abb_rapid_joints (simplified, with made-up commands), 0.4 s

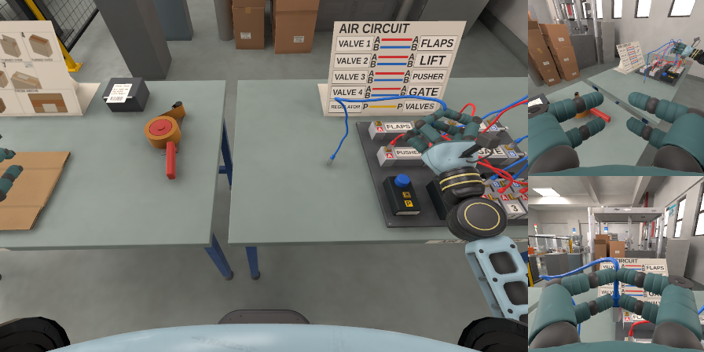R joints -29 31 14 126 101 6 21, 502 -344 1128, 98 5 19, 4 -100 2, 0, tips 19 -6 108, 19 8 109, -19 10 107, -19 -10 108. L joints 2 135 -61 114 51 73 124, 374 401 1164, 67 -71 -21, -73 -68 1, 26, tips 19 21 109, 19 -21 109, -19 -21 109, -19 21 109. Torso joints 791. Base. Head 0 57. Camera 121 1 1478, 54 0 -84, 0 -100 0
T_ROB_R: MoveAbsJ [-29.1,30.8,13.8,126.4,101.0,5.8,20.9], v10, fine, tool0;
T_ROB_R: g_MoveTo 0.0;
T_ROB_R: Set_thumb [18.6,-6.3,108.2];
T_ROB_R: Set_index [18.6,8.0,108.9];
T_ROB_R: Set_middle [-18.6,10.2,107.4];
T_ROB_R: Set_ring [-18.6,-10.3,107.7];
T_ROB_L: MoveAbsJ [1.6,134.7,-61.0,113.9,51.0,73.1,123.9], v10, fine, tool0;
T_ROB_L: g_MoveTo 26.4;
T_ROB_L: Set_thumb [18.6,21.1,109.2];
T_ROB_L: Set_index [18.6,-21.5,109.2];
T_ROB_L: Set_middle [-18.6,-21.2,108.7];
T_ROB_L: Set_ring [-18.6,21.2,109.0];
Set_torso [791.3];
Set_base [0.0,0.0,0.0];
Set_head [0.0,57.1];

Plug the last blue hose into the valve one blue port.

T_ROB_R: MoveAbsJ [-31.8,24.5,8.3,123.6,106.6,30.9,6.9], v300, fine, tool0;
T_ROB_R: Set_thumb [18.6,2.5,101.1];
T_ROB_R: Set_index [18.6,-5.6,97.9];
T_ROB_R: Set_middle [-18.6,-1.6,98.7];
T_ROB_R: Set_ring [-18.6,1.9,98.6];
T_ROB_L: MoveAbsJ [1.6,134.6,-61.1,113.9,51.0,73.0,123.8], v10, fine, tool0;
T_ROB_L: g_MoveTo 26.6;
T_ROB_L: Set_thumb [18.6,21.7,109.2];
T_ROB_L: Set_index [18.6,-22.4,108.9];
T_ROB_L: Set_middle [-18.6,-21.0,108.7];
T_ROB_L: Set_ring [-18.6,21.6,109.0];
Set_torso [792.1];
Set_base [0.0,0.1,0.0];
Set_head [-0.1,57.0];
